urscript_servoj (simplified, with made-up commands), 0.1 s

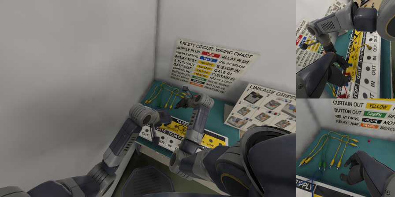R joints -21 16 55 97 9 -82 19, 485 -293 86, 13 55 -83, 73 -62 -30, 13, tips 15 27 125, 15 66 125, 6 44 74, -10 40 66, -21 40 59. L joints -35 20 -13 102 17 -85 -32, 345 -136 154, 18 2 -98, -13 99 0, 25, tips 15 -27 125, 24 -67 126, 6 -67 125, -10 -40 66, -21 -39 59. Torso joints 703. Base. Head -11 52. Camera 107 -16 708, 61 -12 -78, -19 -98 0
right: servoj([-0.3590, 0.2760, 0.9581, 1.6987, 0.1609, -1.4235, 0.3335])
right: rq_move(220)
right: set_thumb([0.015, 0.027, 0.125])
right: set_index([0.015, 0.066, 0.125])
right: set_middle([0.006, 0.044, 0.074])
right: set_ring([-0.010, 0.040, 0.066])
right: set_little([-0.021, 0.040, 0.059])
left: servoj([-0.6139, 0.3553, -0.2348, 1.7851, 0.2924, -1.4886, -0.5634])
left: rq_move(189)
left: set_thumb([0.015, -0.027, 0.125])
left: set_index([0.024, -0.067, 0.126])
left: set_middle([0.006, -0.067, 0.125])
left: set_ring([-0.010, -0.040, 0.066])
left: set_little([-0.021, -0.039, 0.059])
set_torso([0.703])
set_base([0.000, 0.000, 0.0000])
set_head([-0.1920, 0.8990])

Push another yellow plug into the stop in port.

right: servoj([-0.2177, 0.3528, 0.7537, 1.5399, 0.0293, -1.3237, 0.4043])
right: rq_move(219)
right: set_index([0.015, 0.067, 0.125])
right: set_middle([0.006, 0.044, 0.073])
left: servoj([-0.6141, 0.3555, -0.2348, 1.7855, 0.2926, -1.4895, -0.5628])
set_base([0.000, 0.000, 0.0004])
set_head([-0.1904, 0.8981])
